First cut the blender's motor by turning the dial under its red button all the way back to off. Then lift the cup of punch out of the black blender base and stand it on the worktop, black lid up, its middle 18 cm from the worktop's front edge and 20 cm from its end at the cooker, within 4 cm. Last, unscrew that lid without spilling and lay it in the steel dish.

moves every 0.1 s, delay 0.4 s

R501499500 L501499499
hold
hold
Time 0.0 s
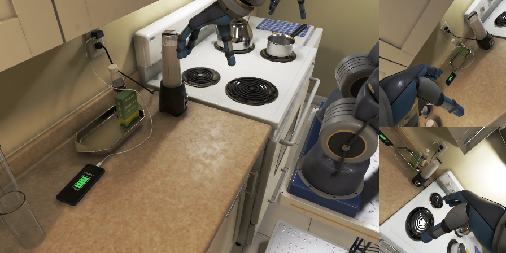C539 R576575482500600500413500548081t513490603i518589604m503589605r489590602e670529432 L510564385500600500587500451080t513510603i518411604m503411605r489410602e612520364

R501500499 L501500500
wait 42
R501500500 L501500499
R501504500e500505500 L501504499e500505500
R501510499e500511500 L501510500e500511500
R500515499e500517500 L501515500e500517500
R500519499e500520500 L501519500e500520500
R501524500e500521500 L501524499e500521500
R501525500e500521500 L501525499e500521500
R501524500e500521500 L500523499e500521500
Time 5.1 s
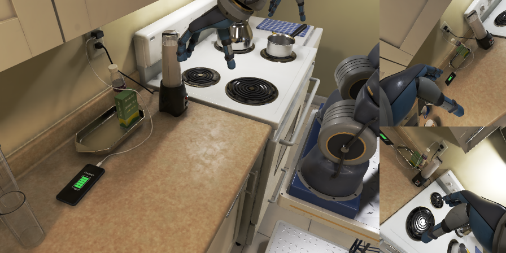C539 R576577482500600500413500548081t513490603i518589604m503589605r489590602e670532432 L510566385500600500587500452080t513510603i518411604m503411605r489410602e612522363

R501521499e500521500 L500521500e500521500
R501520499e500521500 L501520500e500521500
R501520499e500521500 L501520500e500521500
R501519500e500521500 L501519499e500521500
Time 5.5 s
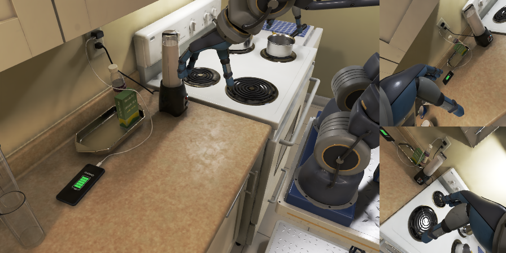C539 R576587482500600500413500548081t513490603i518589604m503589605r489590602e670540432 L510577385500600500587500451080t513510603i518411604m503411605r489410602e612531363

R501519500e500521500 L501519499e500521500
R501520500e500521500 L501520499e500521500
R500521499e500521500 L501521500e500521500
R500520499e500521500 L501520500e500521500
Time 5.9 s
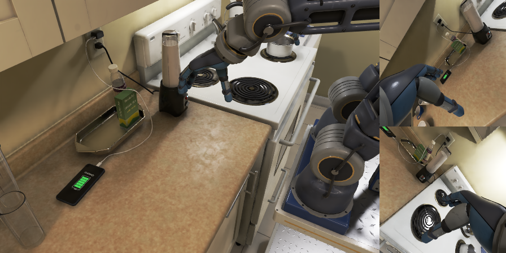C539 R576597482500600500413500548081t513490603i518589604m503589605r489590602e670550432 L510586385500600500587500451080t513510603i518411604m503411605r489410602e612540363

R501519500e500521500 L501519500e500521500
R501520500e500521500 L500520499e500521500
R501521499e500521500 L500520499e500521500
R501520499e500521500 L501520500e500521500
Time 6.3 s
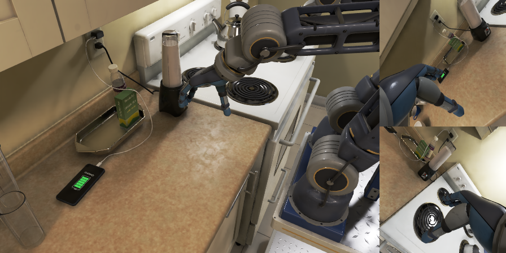C539 R576606482500600500413500549081t513490603i518589604m503589605r489590602e670559432 L510595385500600500587500451080t513510603i518411604m503411605r489410602e612550363

R501520500e500521500 L501520500e500521500
R501519500e500521500 L501519499e500521500
R501515500e500521500 L501516499e500521500
R500510499e500517500 L501510500e500517500
